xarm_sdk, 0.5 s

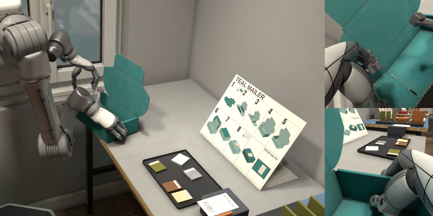R 493 -147 770, 59 -14 -80, -1 -99 16, 3, tips 16 33 133, 24 52 135, 8 52 135, -11 55 129. L 453 115 880, -5 0 -100, -95 31 4, 64, tips 12 -10 134, 25 -91 135, 7 -91 135, -11 -92 132. Base. Camera -362 -1423 1775, 55 67 -50, 80 -60 8
right.set_servo_cartesian([493.2, -147.3, 770.3, 168.6, -35.5, 6.2])
right.set_gripper_position(28)
right.move_thumb(15.7, 32.5, 133.0)
right.move_index(24.1, 52.2, 135.1)
right.move_middle(7.5, 52.1, 134.6)
right.move_ring(-11.5, 55.2, 129.5)
left.set_servo_cartesian([452.9, 115.4, 879.9, 177.5, -1.0, -107.9])
left.set_gripper_position(525)
left.move_thumb(12.0, -10.5, 134.0)
left.move_index(24.7, -90.8, 135.3)
left.move_middle(6.6, -90.6, 135.0)
left.move_ring(-11.2, -91.7, 131.5)
base.move(0.0, 0.0, 0.0)

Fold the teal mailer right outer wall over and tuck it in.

right.set_servo_cartesian([468.4, -208.7, 768.9, 167.5, -35.3, 0.6])
right.set_gripper_position(0)
right.move_thumb(18.7, 58.6, 123.9)
right.move_index(20.1, 34.3, 127.1)
right.move_middle(5.5, 44.9, 130.3)
right.move_ring(-11.5, 55.9, 130.3)
left.set_servo_cartesian([452.8, 114.9, 879.9, 177.5, -0.9, -107.9])
left.set_gripper_position(527)
left.move_thumb(11.9, -11.2, 133.9)
left.move_index(24.7, -90.5, 135.2)
left.move_middle(6.6, -90.7, 135.1)
left.move_ring(-11.1, -91.2, 131.5)
base.move(-0.1, 0.0, 0.0)
